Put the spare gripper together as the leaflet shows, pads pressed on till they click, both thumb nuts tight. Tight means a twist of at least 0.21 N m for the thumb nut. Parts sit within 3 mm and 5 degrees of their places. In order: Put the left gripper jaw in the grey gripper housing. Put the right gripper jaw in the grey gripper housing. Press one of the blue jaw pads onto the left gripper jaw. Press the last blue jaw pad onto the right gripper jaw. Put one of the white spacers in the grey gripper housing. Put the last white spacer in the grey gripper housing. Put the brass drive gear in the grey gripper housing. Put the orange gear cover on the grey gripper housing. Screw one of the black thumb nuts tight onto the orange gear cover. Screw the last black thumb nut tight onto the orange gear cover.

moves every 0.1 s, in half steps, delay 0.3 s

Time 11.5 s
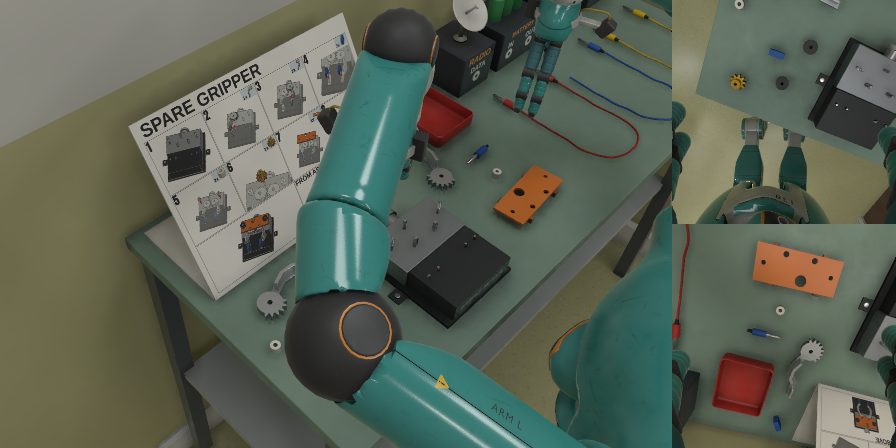C548 R586671480500600500459500409126t500425646i512574647m488574647e653647483 L520660398500600500541500591126t500575645i512426647m488426647e508622327

hold
R500492500 L501492498
R501476498502500501500e503480500 L503474500502500501500e502492504
R503456500500500503500e507460498 L504454498e506478505
R503444500500500503500e508446496 L504442498500500503500e513460503
R501446498e508442494 L501446498e519458502
R501452498e508440491 L500450500e518462500
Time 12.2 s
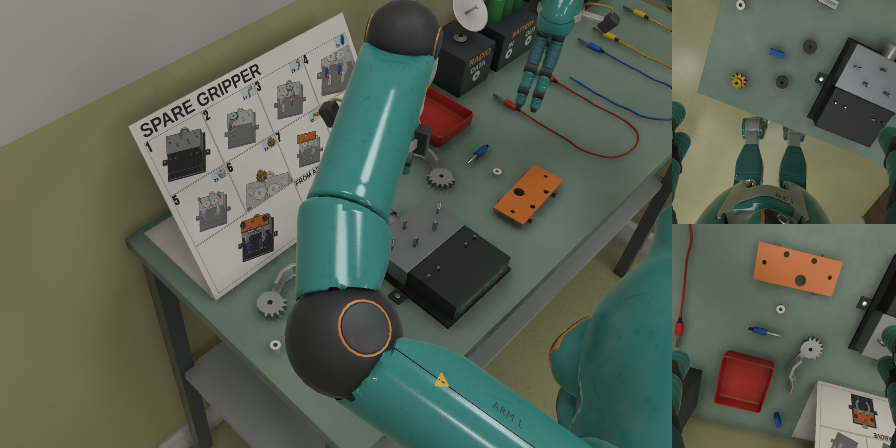C548 R587667480499600501459500409126t500425646i512574647m488574647e653646483 L521656397499600501541500591126t500575645i512426647m488426647e508622327

R500466500e510446490 L499468502500500500500e516472500
R497478500e512446489 L496482502e514478499
R496494502500500497500e513444487 L495498503500500497500e513488497
R496506502e505470494 L496508502498500496500e506502499
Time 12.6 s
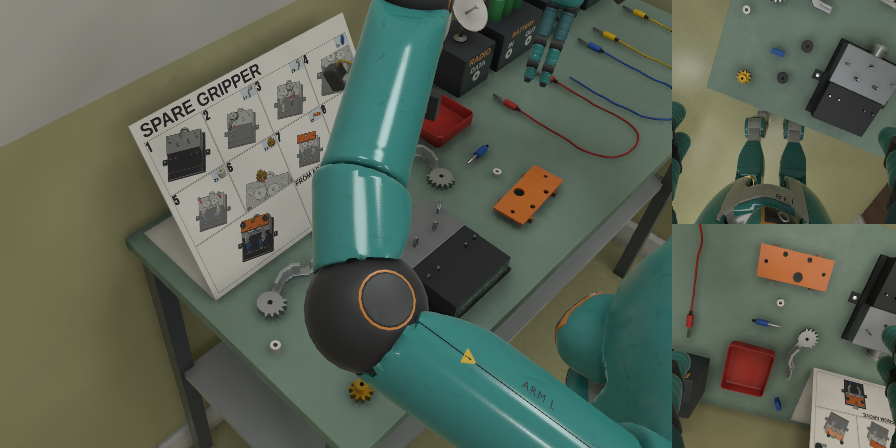C548 R587656480499600501459500409126t500425646i512574647m488574647e654633481 L521644397498600501541500591126t500575645i512426647m488426647e512613328

L497508500
hold
hold
hold
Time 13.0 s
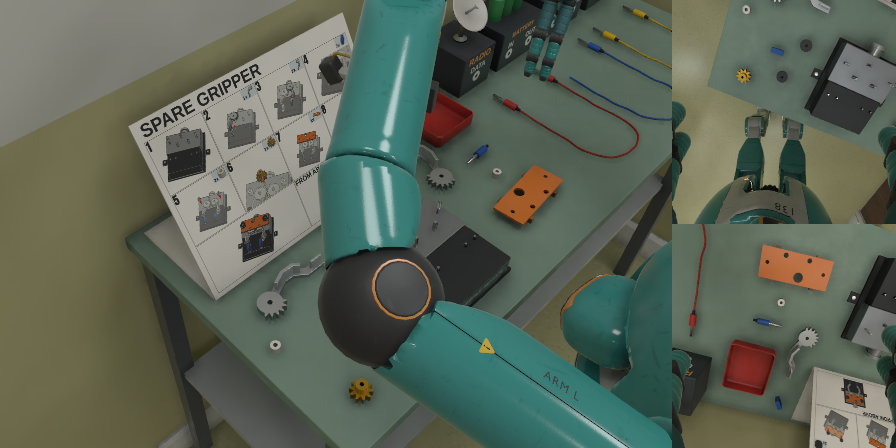C548 R586655480500600500459500409126t500425646i512574647m488574647e657622479 L521644398500600500541500591126t500575645i512426647m488426647e514610327

R502498501
R500502503499504502500
R498508509496510502500
R495514512496516502500e499522507
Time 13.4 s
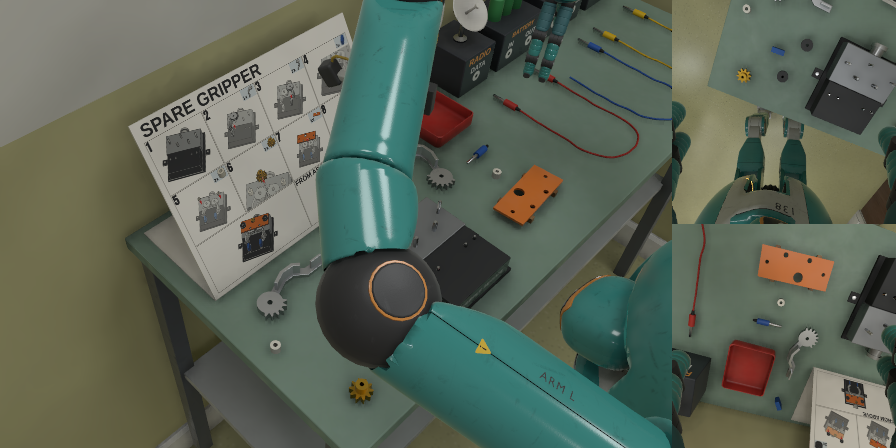C548 R586655480500600500459500409126t500425646i512574647m488574647e656623479 L521644398500600500541500591126t500575645i512426647m488426647e514610328

R493520515495520503500e497532510
R489528514493524505500e494536511
R483534514492530504500e490542512
R476540514490532502500e479554516
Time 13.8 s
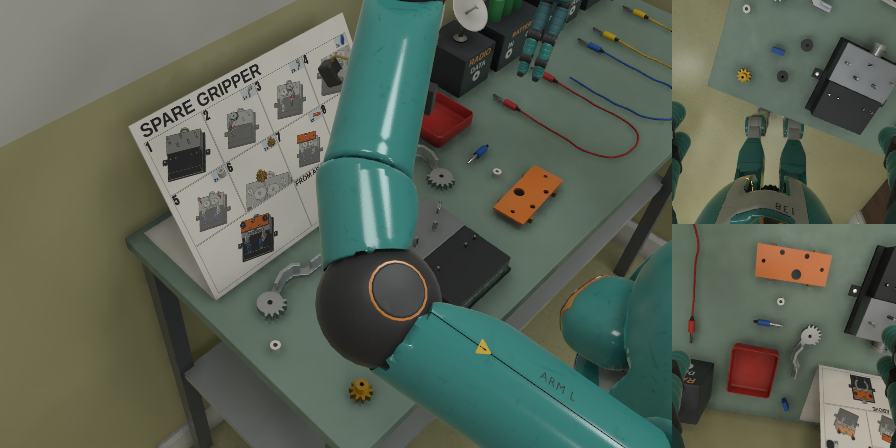C548 R586657482498600498451497413126t500425646i512574647m488574647e656626480 L521644398500600500541500591126t500575645i512426647m488426647e514610327

R467542509490532502500e472554516 Le500500500
R457550501489532501500e463556514
R445550494490532500500e451554512
R436548486490532497500e440550510
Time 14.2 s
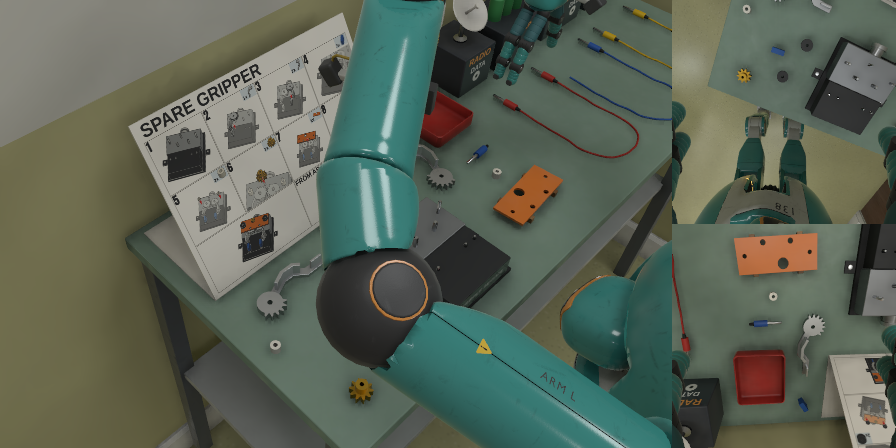C548 R581665485495600492433490426126t500425646i512574647m488574647e653635483 L521644398500600500541500591126t500575645i512426647m488426647e514610327

R428546474491528495500e430546507
R423546465494526495500e422542503
R418534458499524494500e419530498
R419530451501520493500e414520494
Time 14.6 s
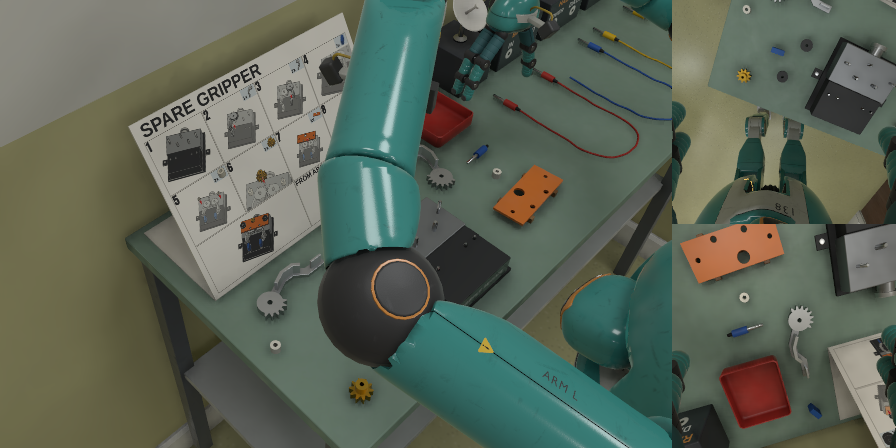C548 R569676483494599485417487445126t500425646i512574647m488574647e643647486 L521644398500600500541500591126t500575645i512426647m488426647e514610327

R420522447505516494500e412512490
R424516445507516495500e416506485
R429508444508514496500e422496482
R437502448511512496500e427490482
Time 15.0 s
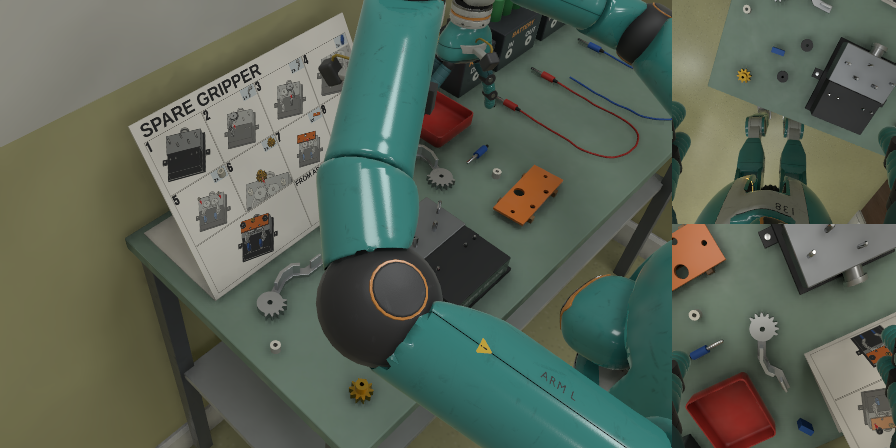C548 R551684473497599485409491460126t500425646i512574647m488574647e624654486 L521644398500600500541500591126t500575645i512426647m488426647e514610328

R447502451513510497500e436488481
R455500458511508499500e447488482
R464494468510506500500e459486484
R475498477507504501500e469492487 L500502500
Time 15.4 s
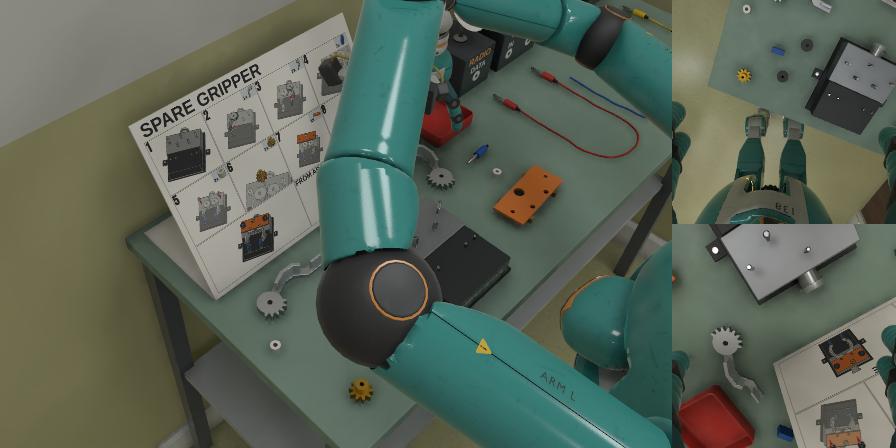C548 R536686462500600492405498469126t500425646i512574647m488574647e607653482 L520644398500600500541500591126t500575645i512426647m488426647e514610328

R484496484504502501500e482492490
R494500492
hold
hold
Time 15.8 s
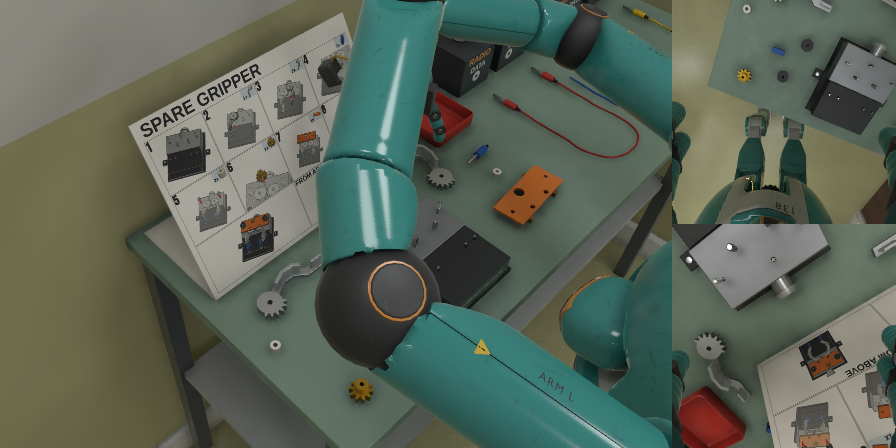C548 R529685456500600499404500473126t500425646i512574647m488574647e597651478 L520644398500600500541500591126t500575645i512426647m488426647e514611328

hold
hold
B500499496
B501496484
B502491467
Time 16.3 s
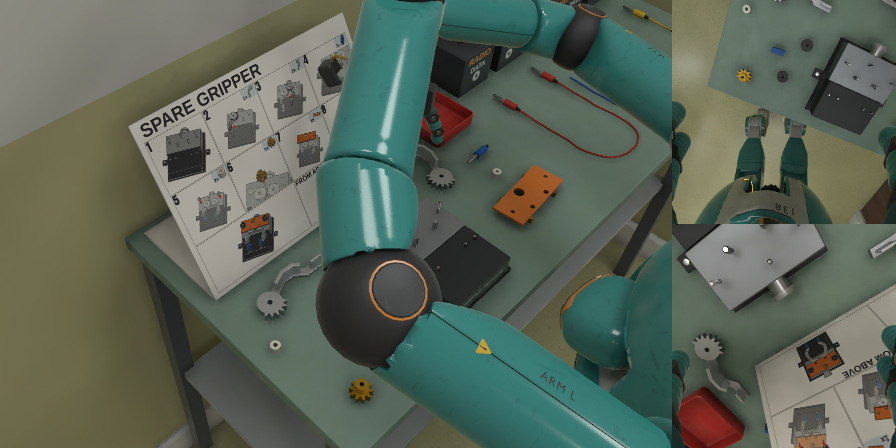C548 R529685455500600500404500473126t500425646i512574647m488574647e596651478 L520644398500600500541500591126t500575645i512426647m488426647e514610327

B503487451
B503484440
B503482434
B503482435
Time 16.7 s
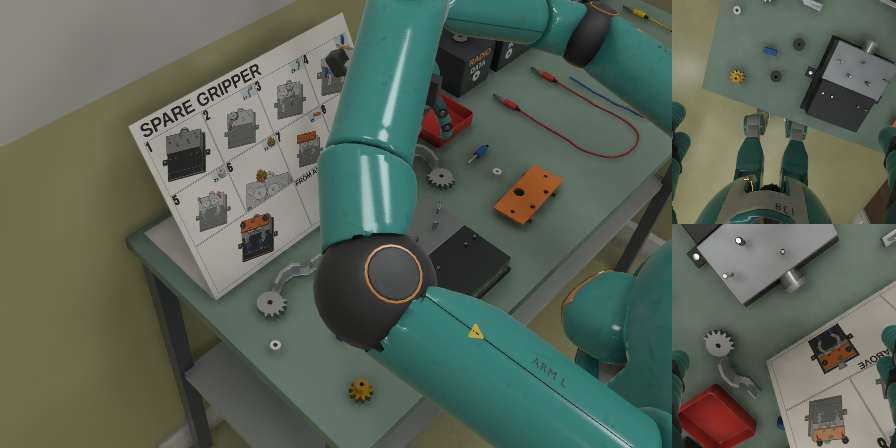C548 R534685461500600500403500478126t500425646i512574647m488574647e602651480 L523644403500600500545500589126t500575645i512426647m488426647e513610334

B502484440
B502487450
B502491465
B501496482
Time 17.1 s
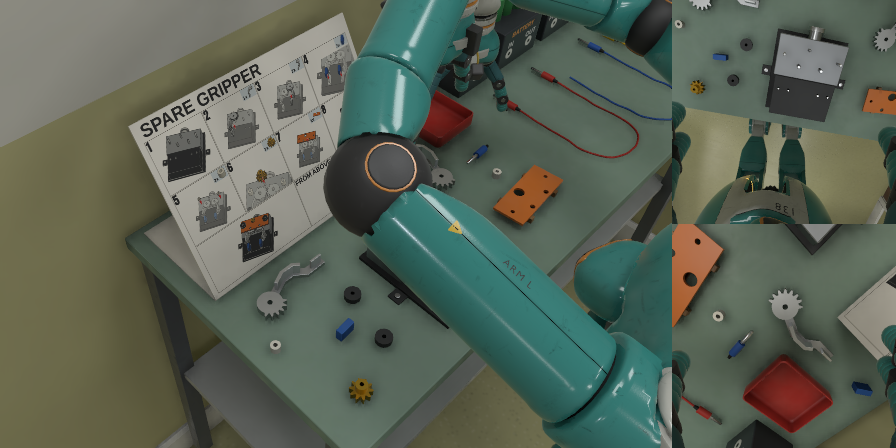C548 R560685482500600500400500497126t500425646i512574647m488574647e631651488 L538644428500600500561500579126t500575645i512426647m488426647e515610362

hold
hold
hold
hold
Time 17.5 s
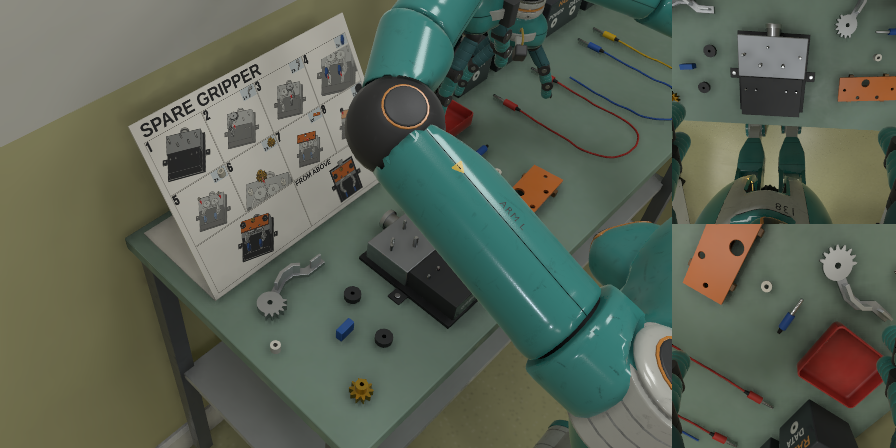C548 R577685492500600499400500508126t500425646i512574647m488574647e648651490 L550644441500600500570500572126t500575645i512426647m488426647e519610377

hold
E511505
E536515
E567529
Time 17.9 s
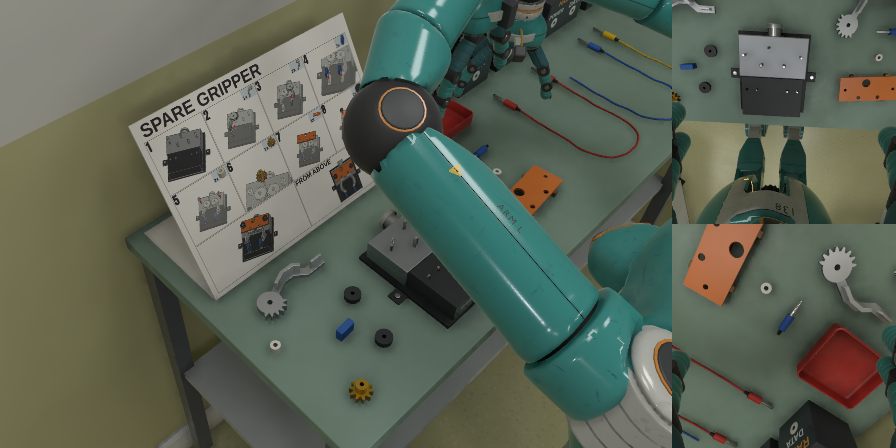C548 R576685492500600500400500508126t500425646i512574647m488574647e647651490 L549644440500600500570500572126t500575645i512426647m488426647e519610377

E589538
E590539
E570530
hold
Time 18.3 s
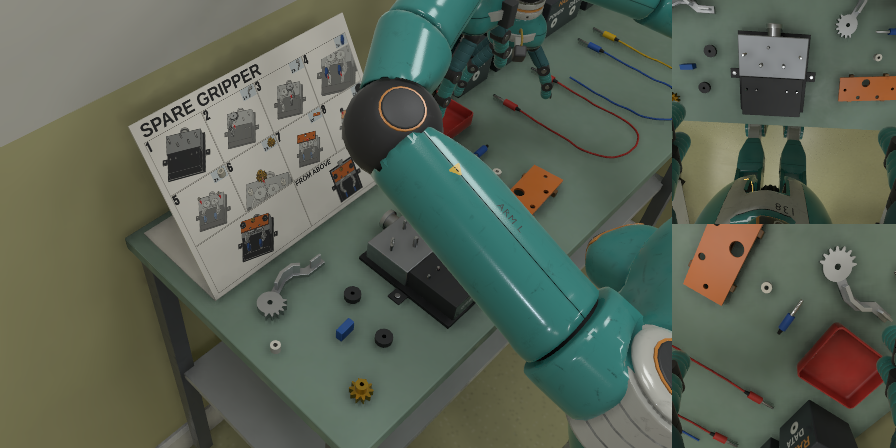C548 R576685492500600500400500508126t500425646i512574647m488574647e647651490 L549644440500600500570500572126t500575645i512426647m488426647e519610377

hold
hold
hold
hold
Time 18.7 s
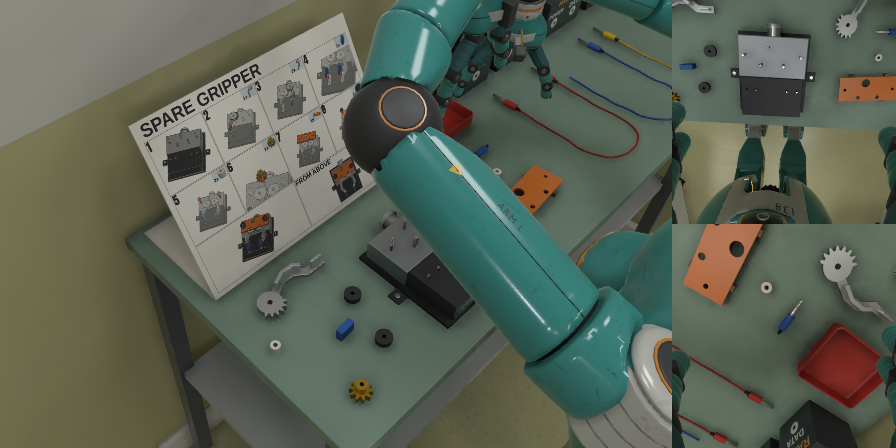C548 R576685492500600500400500508126t500425646i512574647m488574647e647651490 L549644440500600500570500572126t500575645i512426647m488426647e519610377

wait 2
R492508500501520499500t500508500i500492500m500492500e497486500 L485516487500488500500t500492500i500509500m500509500e485492478
R482516498501542499500t500512500i500488500m500488500e492472500 L465532472501472501500t500488500i500512500m500512500e470482451
R472522499504562499500t500511500i500489500m500489500e483464500 L444548456501458501500t500489500i500511500m500511500e455488433
R467530501506576497500t500509499i500490499m500490499e473476498 L435562443503448500500t500491500i500511500m500511500e445508425
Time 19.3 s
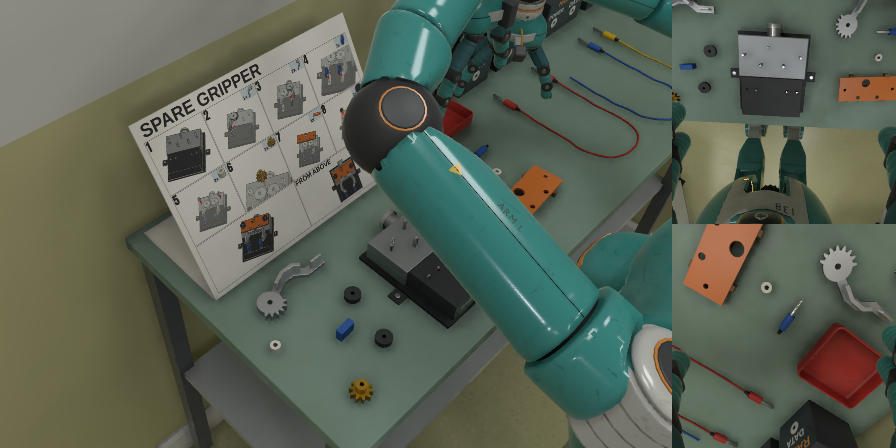C548 R576685492500600500400500508126t500425646i512574647m488574647e647651490 L549644441500600500570500572126t500575645i512426647m488426647e519610377

R466534502506584497500t500507500i500489500m500489500 L428574439503442500500t500493500i500511500m500511500e441526421
R463532502507588499500t500506500i500489500m500489500 L424574438503440500500t500494500i500511500m500511500
R462534501508590500500t500506500i500488500m500488500 L424572438503440500500t500494500i500511500m500511500
R463532502510590499500t500507500i500489500m500489500 L426568438503440500500t500493500i500511500m500511500
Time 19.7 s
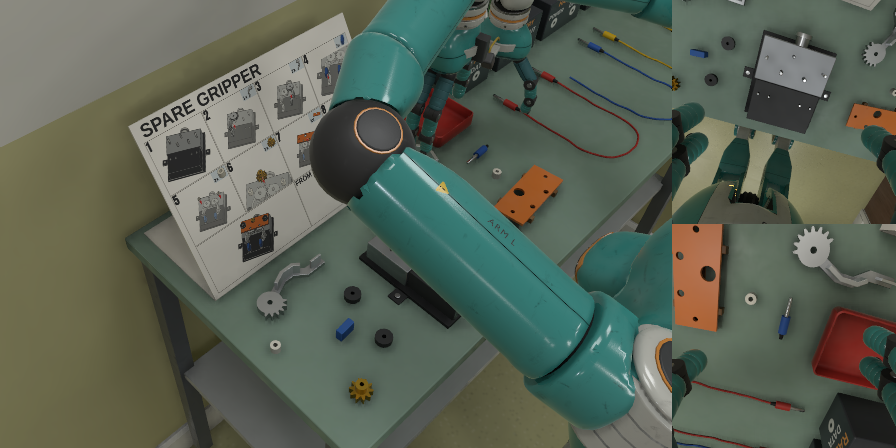C548 R572689492502600502409501542107t500437646i512561647m488561647e643645490 L540652433499600501551500586108t500563646i512438647m488438647e509609364

R463532502511590500500t500507500i500489500m500489500 L425570439501438499500t500493500i500511500m500511500
R463532502511588503500t500508500i500488500m500488500 L425572442503440500500t500492500i500511500m500511500
R463534502511590503500t500509500i500488500m500488500e459514484 L422572442503440500500t500491500i500512500m500512500
R463534502513590502500t500509500i500488500m500488500 L422570442503440500500t500491500i500512500m500512500
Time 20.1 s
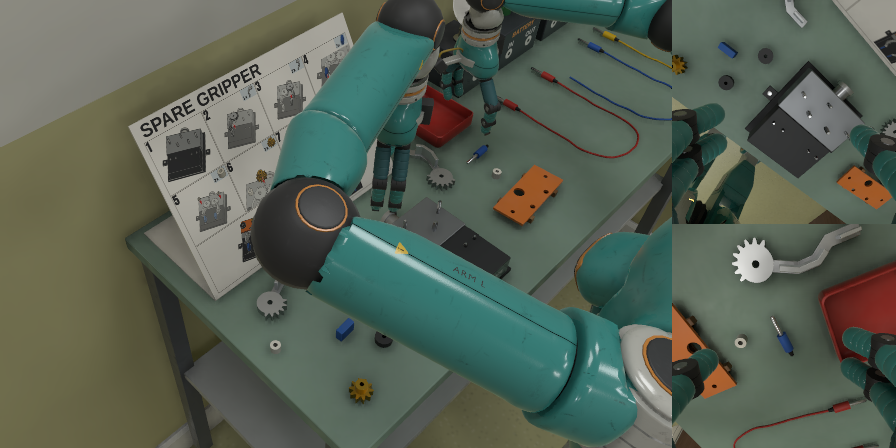C548 R563698493506600505463498593083t500446646i512546647m488546647e634649488 L522670418498600503502497600083t500554646i512454647m488454647e499616346

R465530501514584503500t500509500i500488500m500488500 L426566440503444500500t500491500i500512500m500512500
R470530501513576505500t500511500i500487500m500487500 L436560442503448500500t500490500i500506500m500506500
R477522502510558504500t500512500i500494500m500494500 L453544457503460500500t500489500i500505500m500505500
R484514501508540503500t500512500i500494500m500494500 L469530471501474501500t500488500
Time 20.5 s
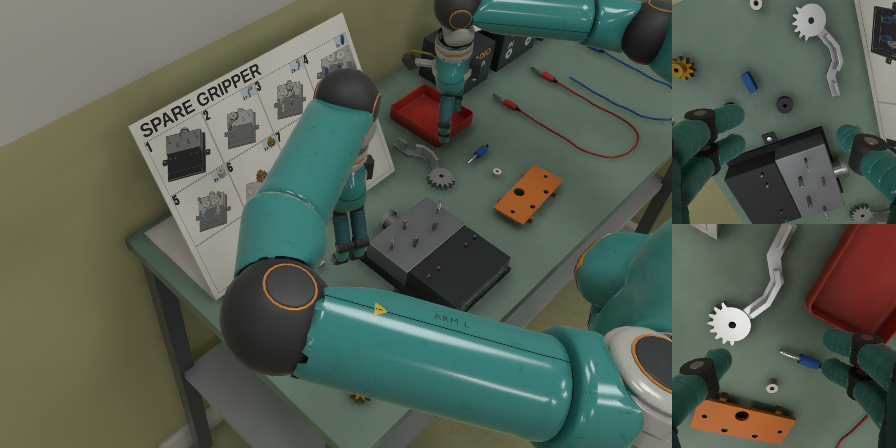C548 R555705493510599508529489595059t500456646i512532647m488532647e624652484 L505686406497600504457495590060t500544646i512467647m488467647e494623330

R490508501504520502500t500513500 L486514486500486500500t500497499i500504499m500504499
Rt500503499i500496499m500496499 L496504496t500491497i500509498m500509498
Rt500509497i500491497m500491497 Lt500497499i500502499m500502499
Rt500503499i500498499m500498499 Lt500492498i500504499m500504499
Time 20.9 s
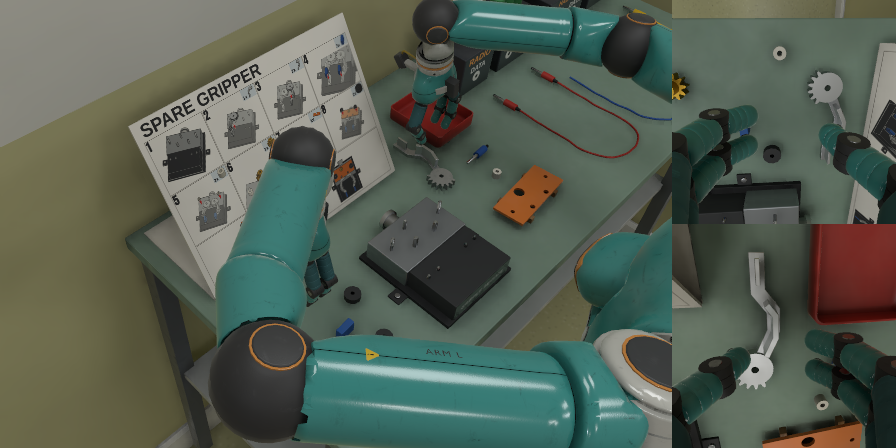C548 R550709494512599511568484571035t500470646i512522647m488522647e617655480 L494696396496600504432494573039t500531646i512475647m488475647e493627319

R503502500t500509498i500496499m500496499 Lt500500501i500496501m500496501
R501518499t500500501i500504501m500504501
R501536499t500499501
R501548499i500504501m500504501
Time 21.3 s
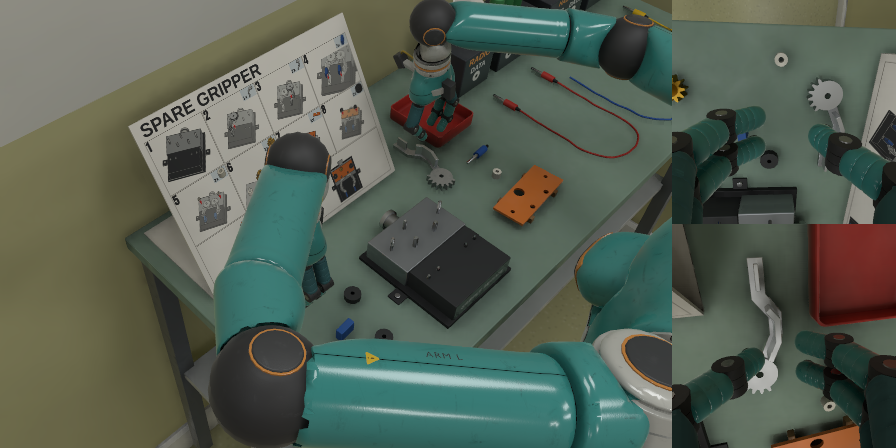C548 R549710494512599511570484570019t500479644i512515645m488515645e617656480 L493696395496600504430494571028t500525644i512480646m488480646e493627319

R500550500t500499501m500502501
R499546499
R499534499
R501518499e503502500
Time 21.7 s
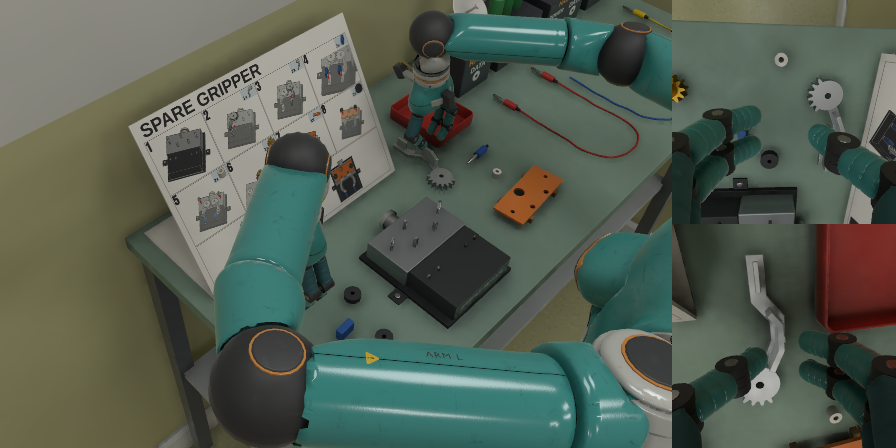C548 R550715493512599511570483570021t500480645i512518646m488518646e617659479 L493697395496600504430494571031t500525645i512477647m488477647e493627319

hold
hold
hold
Rt500504500i500497500m500496500
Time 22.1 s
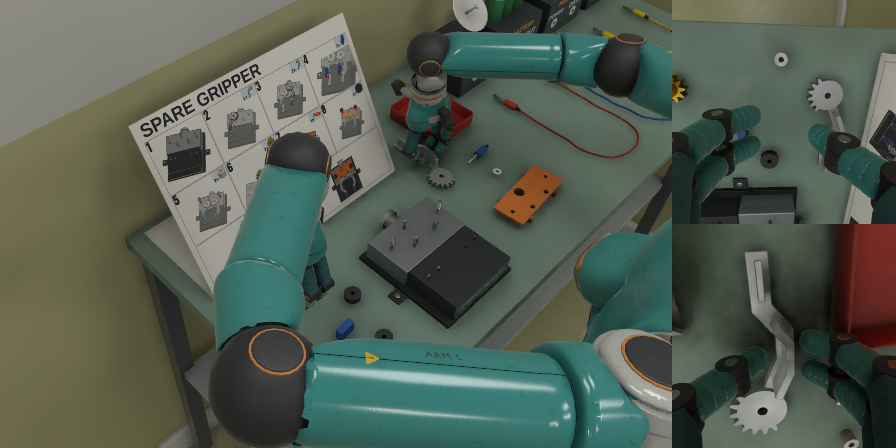C548 R550724493512599511569483570023t500479646i512519646m488519647e617662478 L493696395496600504430494571032t500525645i512477647m488477647e493627319

Rt500505500i500496500m500495500
Rt500505500m500495500
Rt500505500i500496500m500495500
Rt500505500i500496500m500495500
Rt500505500i500496501m500495500
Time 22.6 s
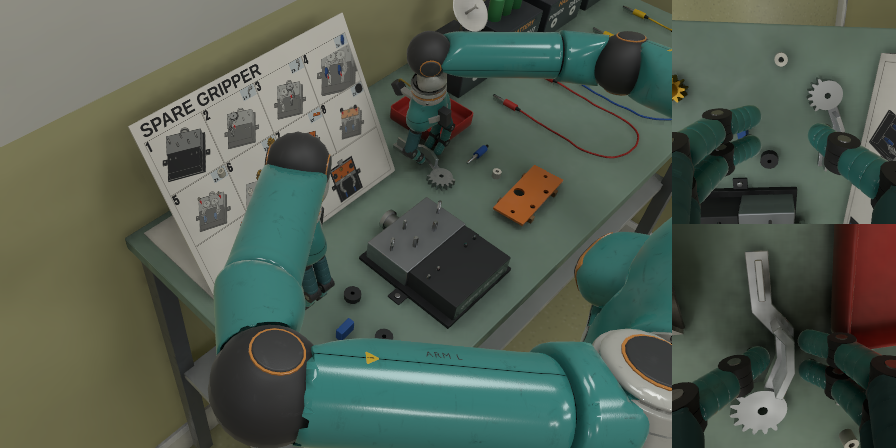C548 R550724493512599511570484570017t500482646i512517646m488517647e617662478 L493696395496600504430494571032t500525645i512477647m488477647e493627319

Rt500505500i500496501m500494500
Rt500505500i500495500m500494500
Rt500501500i500494500m500499500
Rt500504498i500496498m500495498
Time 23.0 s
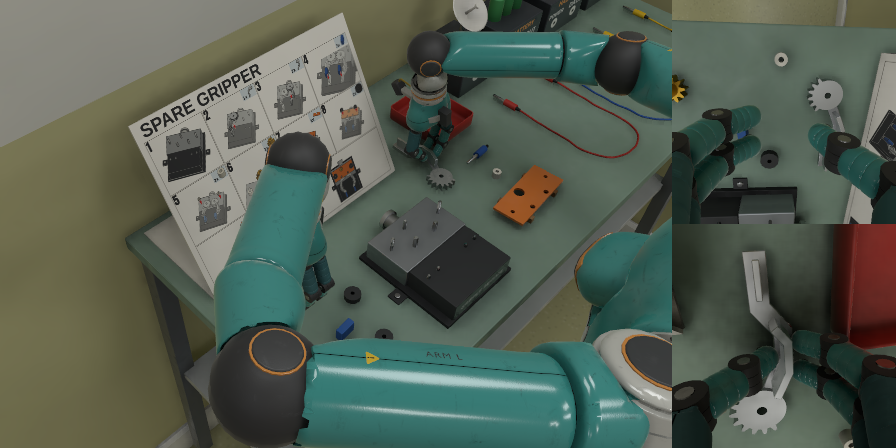C548 R550724493512599511570484570007t500488646i512513647m488511647e617662478 L493696395496600504430494571032t500525645i512477647m488477647e493627319

Rt500513493i500490495m500488494
Rt500522488i500485492m500482491
Rt500523487i500483492m500481491
R500496500i500483492
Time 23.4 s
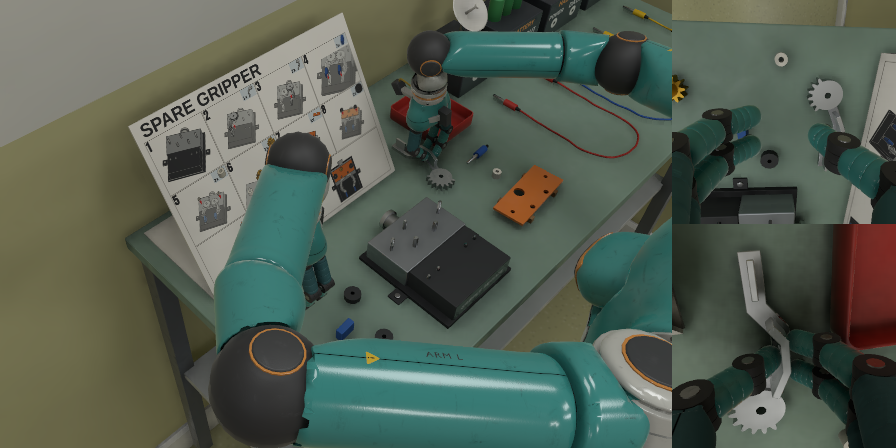C548 R550724493512599511570484570002t500490646i512509647m488509647e617662478 L493696395496600504430494571032t500525645i512477647m488477647e493627319

R499476501
R499452499500496500500
R499430487496478498500
R498418474493456496500
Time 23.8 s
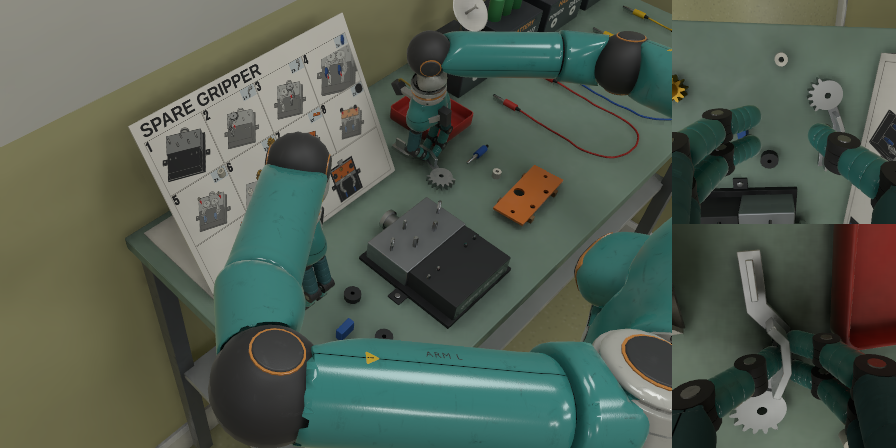C548 R550723493512599511569484570000t500492645i512509646m488508647e617662478 L493696395496600504430494571032t500525645i512477647m488477647e493627319

R498426466490438496500
R497446456487428495500
R498466452489424497500e501478504
R497474448489424497500
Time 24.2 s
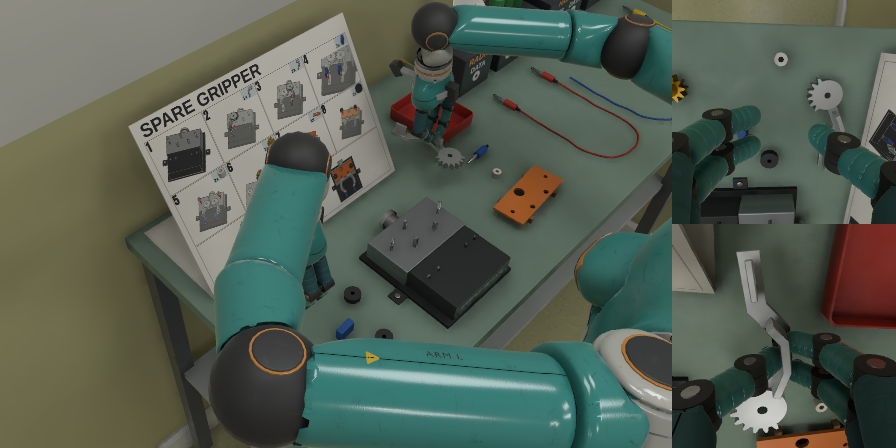C548 R549708490511599511551485584000t500492645i512509646m488508647e617656480 L493696395496600504430494571032t500525645i512477647m488477647e493627319

R497484442489424497500
R497492436490424498500
R497496433489424500500
R496498432489424500500
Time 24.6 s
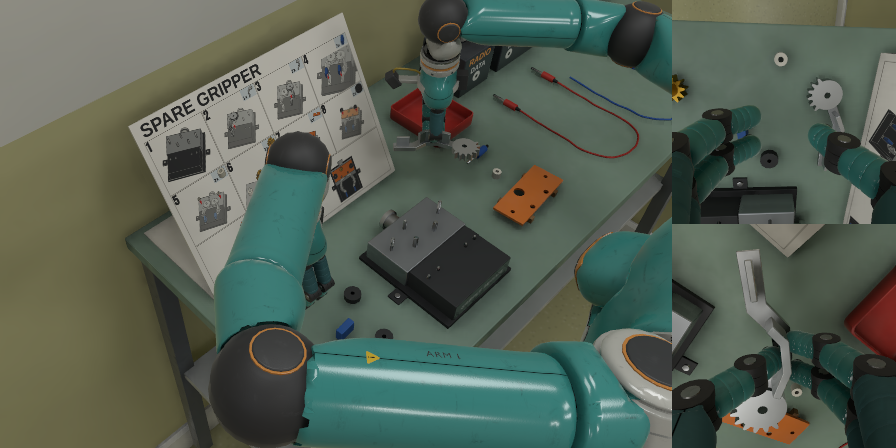C548 R549701480508599508504491600000t500492645i512508646m488508647e618651481 L493696395496600504430494571032t500525645i512477647m488477647e493627319

R497500433490424501500
R499500432491424503500e492500497
R499500432491422503500e490500496
R497500433493422504500e487504493
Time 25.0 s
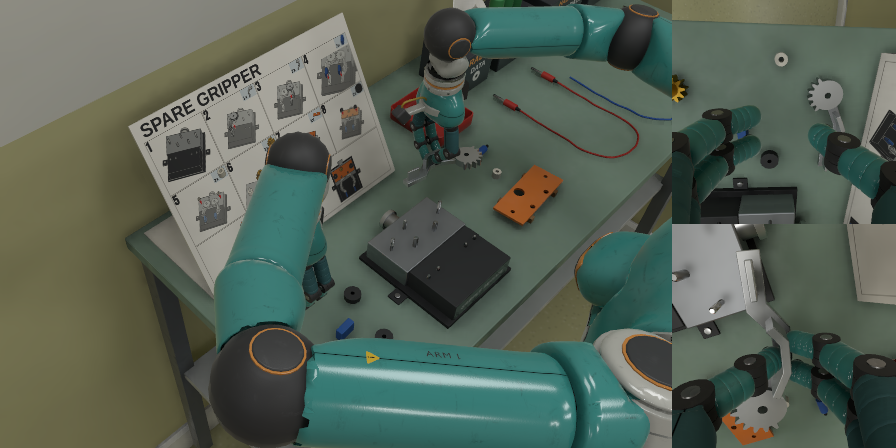C548 R548700464504600504443499582000t500492645i512508646m488508647e617652480 L493696395496600504430494571032t500525645i512477647m488477647e493627319

R496500432494424506500e485504490
R496502432494424506500
R496502432494424506500
R497502433497424506500
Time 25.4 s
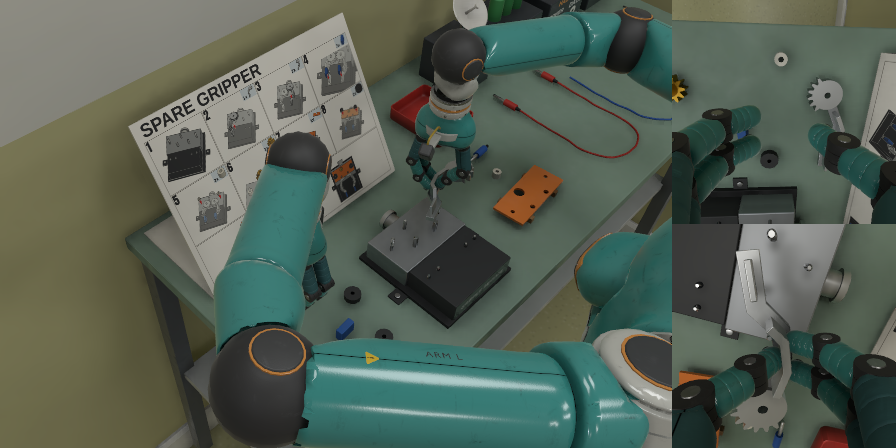C548 R547700449500600500407500536000t500492645i512508646m488508647e615652479 L493696395496600504430494571032t500525645i512477647m488477647e493627319

R497500433498424507500
R499498435497424508500
R498504438497428508500
R500512445498436507500
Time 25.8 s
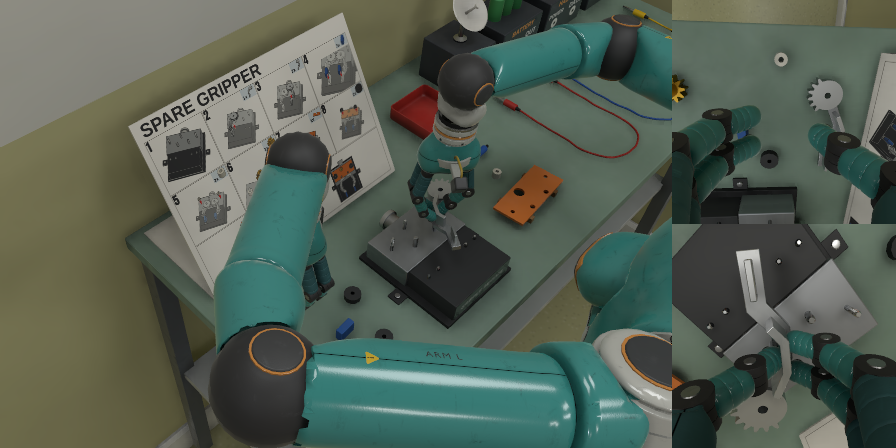C548 R546701434497600497402496479000t500492645i512508646m488508647e611654476 L493696395496600504430494571032t500525645i512477647m488477647e493627319

R499522459500454506500
R500528477500474503500
R500520492
R500506500499498501500
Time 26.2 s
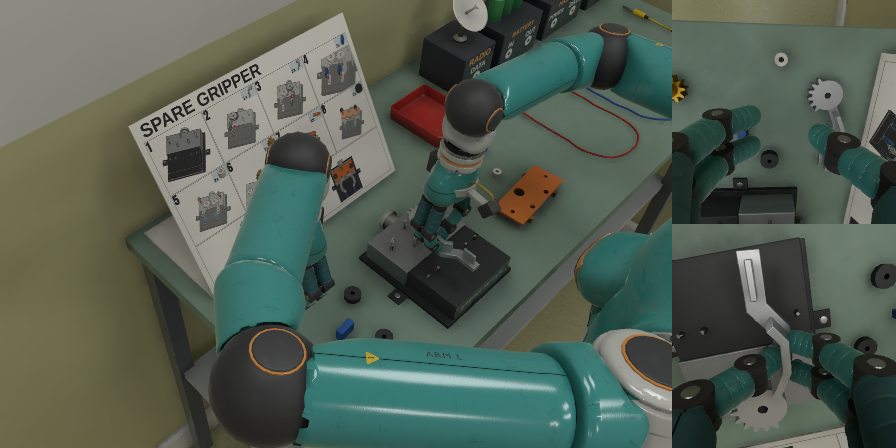C548 R546702422494600493422491438000t500492645i512508646m488508647e606655473 L493696395496600504430494571032t500525645i512477647m488477647e493627319

hold
hold
R500504500501504504500
R500508500503508509500
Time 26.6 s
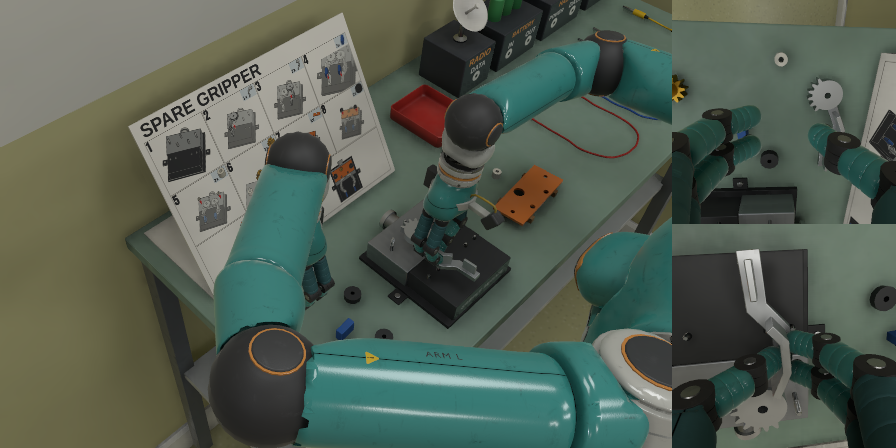C548 R545706419493599492430489429000t500492645i512508646m488508647e606658472 L493696395496600504430494571032t500525645i512477647m488477647e493627319

R501512499
R500514497501502501500
R499510499
hold
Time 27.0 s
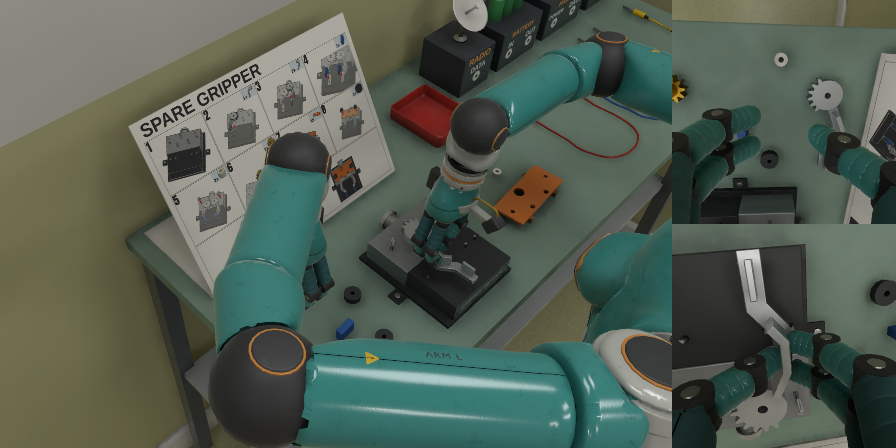C548 R545707419489599493428487431000t500492645i512508646m488508647e607659473 L493696395496600504430494571032t500525645i512477647m488477647e493627319

hold
R501512501497500500500
R501524501496500498500
R500522500
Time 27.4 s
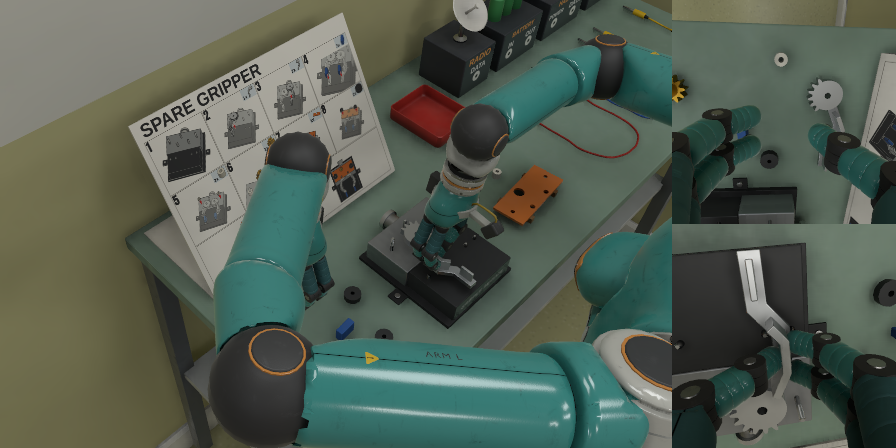C548 R545709419489599494428488432000t500492645i512508646m488508647e607660473 L493696395496600504430494571032t500525645i512477647m488477647e493627319

R499514499
hold
hold
R500502500
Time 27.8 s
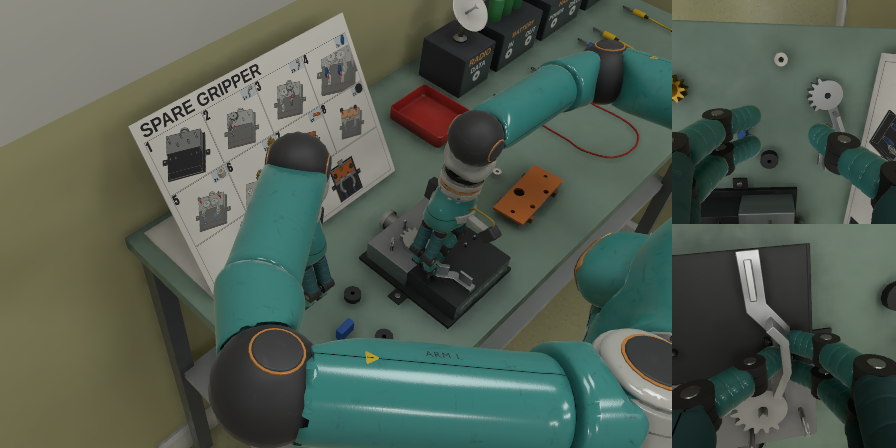C548 R545713419489599492428487432000t500492645i512508646m488508647e608662473 L493697395496600504430494571032t500525645i512477647m488477647e493627319

hold
Rt500517491i500488494m500486493
Rt500506497i500496498m500495498
Rt500499500i500501500m500501500
Rt500498500i500502500m500502500
Rt500497500i500503500m500503500
Rt500496500i500504500m500504500
Rt500487500i500511500m500512500
Rt500483500i500512500m500513500
hold
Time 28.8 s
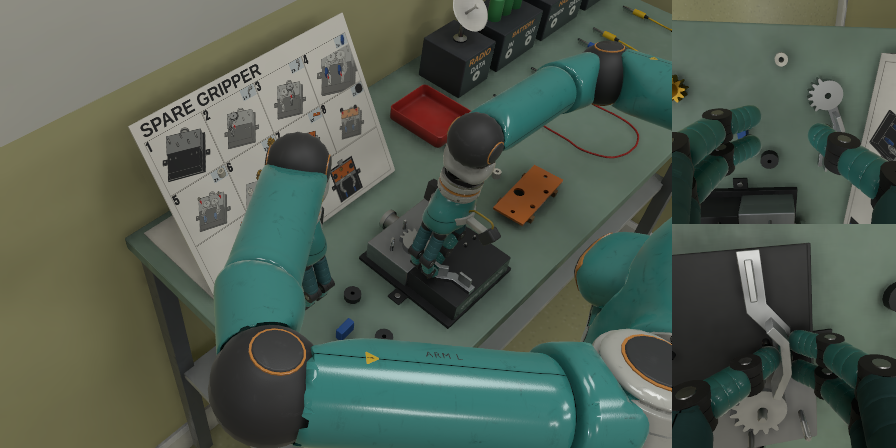C548 R545713419489599492428487432006t500489645i512511646m488511647e608663472 L493697395496600504430494571032t500525645i512477647m488477647e493627319

Rt500495500
R500496500t500501500 L500502503
R501474501 L498510521
R504450507e501466510 L495520541
